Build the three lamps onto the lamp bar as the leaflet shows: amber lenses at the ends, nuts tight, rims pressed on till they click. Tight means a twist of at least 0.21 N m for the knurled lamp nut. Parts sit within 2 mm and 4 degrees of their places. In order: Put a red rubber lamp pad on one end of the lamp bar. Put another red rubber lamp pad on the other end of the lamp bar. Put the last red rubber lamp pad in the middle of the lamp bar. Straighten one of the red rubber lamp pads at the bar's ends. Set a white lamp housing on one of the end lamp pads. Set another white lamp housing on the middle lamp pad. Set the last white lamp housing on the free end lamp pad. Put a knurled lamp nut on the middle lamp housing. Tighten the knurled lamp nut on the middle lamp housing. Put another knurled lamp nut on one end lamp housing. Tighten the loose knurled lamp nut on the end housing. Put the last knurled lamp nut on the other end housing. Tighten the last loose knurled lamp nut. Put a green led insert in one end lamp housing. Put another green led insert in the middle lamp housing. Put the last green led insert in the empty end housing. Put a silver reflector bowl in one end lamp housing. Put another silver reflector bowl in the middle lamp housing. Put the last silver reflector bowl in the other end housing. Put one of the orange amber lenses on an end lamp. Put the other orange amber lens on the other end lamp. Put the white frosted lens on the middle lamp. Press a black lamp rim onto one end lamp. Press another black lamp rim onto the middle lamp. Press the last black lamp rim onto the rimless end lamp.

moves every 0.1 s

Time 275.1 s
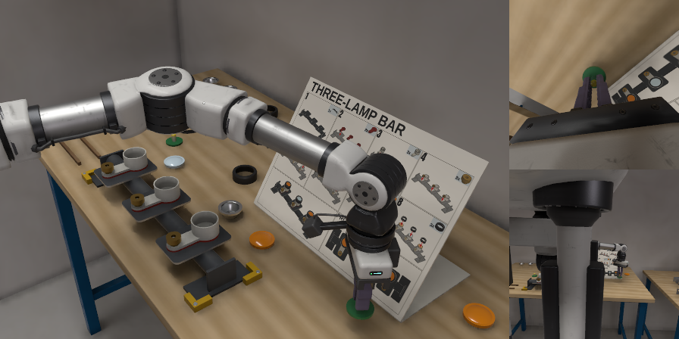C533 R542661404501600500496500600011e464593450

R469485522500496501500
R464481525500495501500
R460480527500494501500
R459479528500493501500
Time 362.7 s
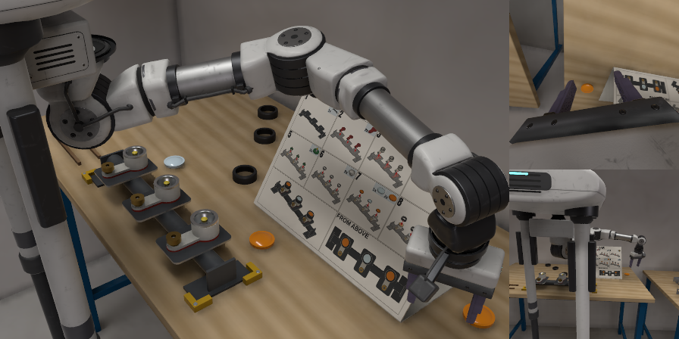C533 R569643382509598518411500546070e520578451

B504477501
B504480500
B503483500
B503486500
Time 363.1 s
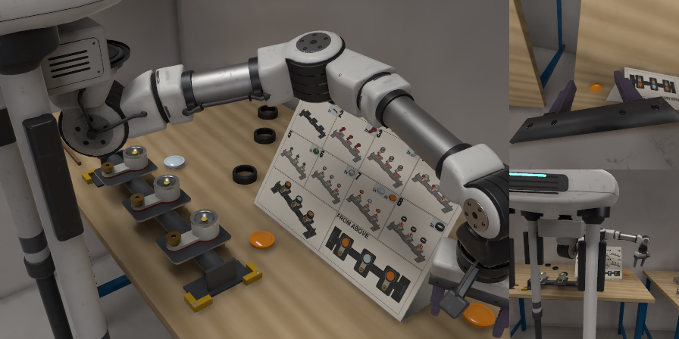C533 R574643377509598518411500546070e525578446

B502489500
B501493500
hold
hold
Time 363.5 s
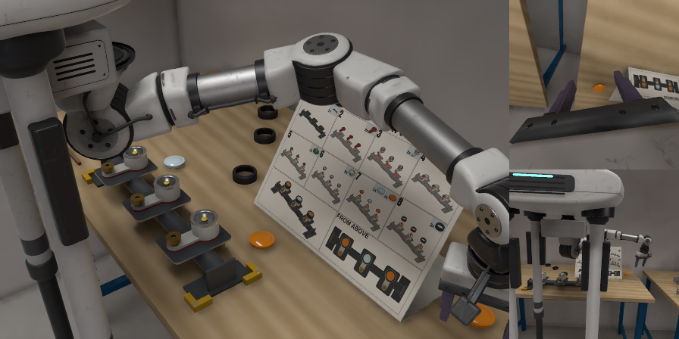C533 R576643376510598519411500546070e527578444

R504503507500498500500
R509507514500496500500
R513510521500493500500
R516512525500489500500
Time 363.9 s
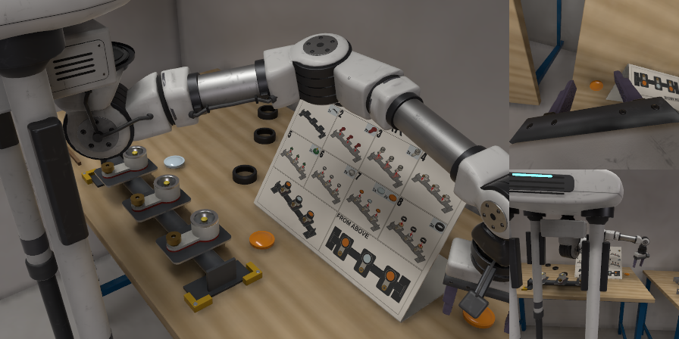C533 R580646383508598519408500539070e527580447

R518515529500486500500
R519517531500484500500
R519517531500483500500
R518518529500483500500
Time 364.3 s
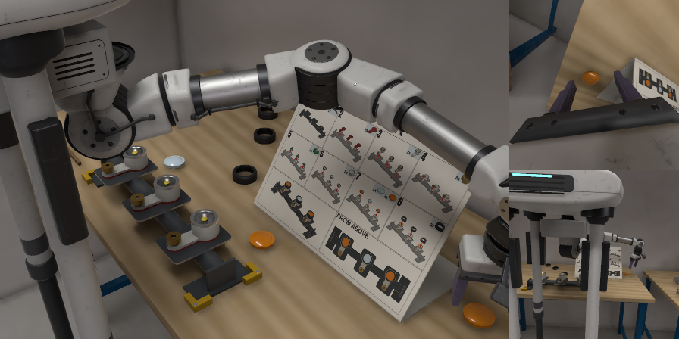C533 R588653396503598521401500515070e528584452

R517521527500484500500
R515522524500486500500
R512522518500489500500
R508521512500492499500
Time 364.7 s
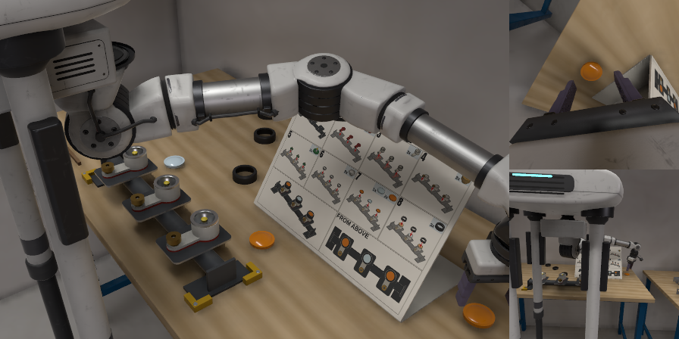C533 R594663405499598521400499496070e528590453

R504518506500495499500
R503512502
R501506500500499500500
R500502500
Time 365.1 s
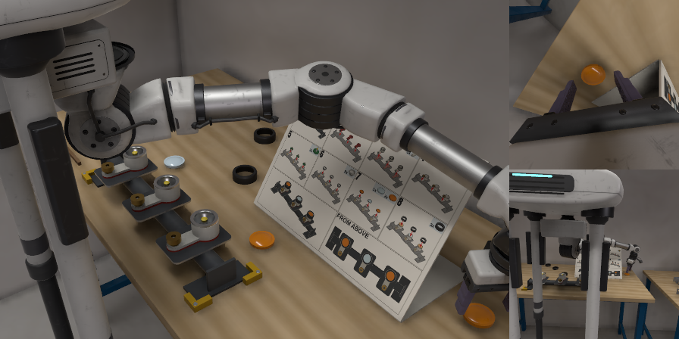C533 R595667406498598520400500492070e529593453

hold
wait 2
R501503505
R501507509
R501512508
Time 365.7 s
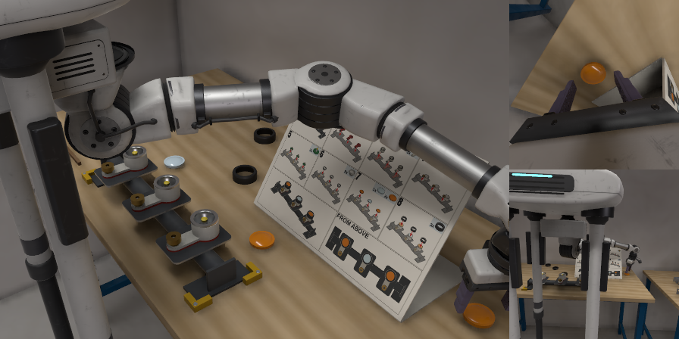C533 R595669408498598521400500492070e529594454

R500515505
R500514503
R500510501
R500505500
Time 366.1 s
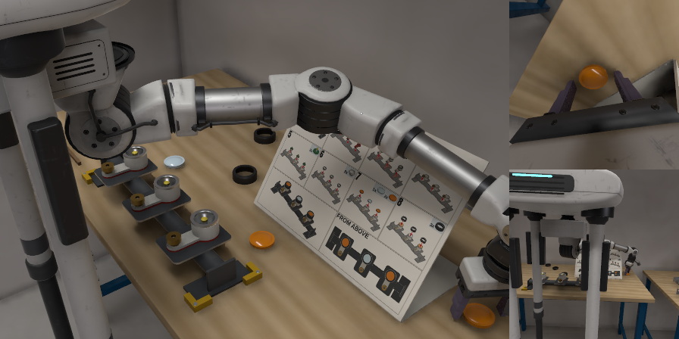C533 R595675410498598521400500492070e529597454

hold
hold
R500500500500500500460
R500500500500500500460
R500500500500500500460
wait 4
